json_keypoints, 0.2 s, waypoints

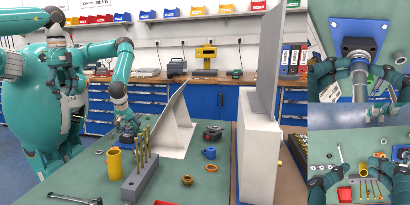R 325 -274 307, 0 0 -100, -1 100 0, 34, tips 0 -26 145, 12 25 146, -12 25 146. L 402 9 61, -5 38 -93, -100 -2 5, 31, tips 0 26 130, 12 -21 130, -12 -23 131. Base. Camera 856 -838 457, -34 90 -26, 94 34 -4
{"right": {"points": [324.8, -273.7, 426.8, 324.9, -300.8, 306.8, 324.4, -246.5, 306.8], "thumb": [0.0, -26.1, 145.2], "index": [11.5, 25.1, 146.3], "middle": [-11.5, 25.3, 146.4]}, "left": {"points": [408.4, -36.4, 172.4, 376.8, 8.2, 62.6, 427.3, 9.1, 60.1], "thumb": [0.0, 25.8, 129.5], "index": [11.5, -21.0, 130.2], "middle": [-11.5, -22.6, 130.6]}, "base": [0.0, 0.0, 0.000]}

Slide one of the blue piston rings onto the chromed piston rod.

{"right": {"points": [324.8, -273.6, 426.8, 324.9, -300.8, 306.8, 324.4, -246.4, 306.8], "thumb": [0.0, -26.2, 145.2], "index": [11.5, 25.2, 146.2], "middle": [-11.5, 26.0, 146.7]}, "left": {"points": [408.2, -36.2, 171.7, 384.0, 8.5, 61.6, 419.8, 9.2, 59.8], "thumb": [0.0, 19.0, 126.5], "index": [11.5, -18.7, 129.9], "middle": [-11.5, -15.5, 127.6]}, "base": [0.0, -0.2, 0.000]}
